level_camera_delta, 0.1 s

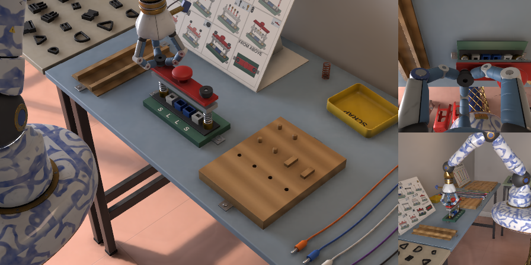R -131 873 1202, 1 100 0, 20 0 -98, 23, tips 0 -19 131, 19 10 131, -16 8 131. Base. Camera 988, -3 67 74, 100 5 0

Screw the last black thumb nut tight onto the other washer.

R500500501500499500485t500505497i491495494m509495494 B500500500
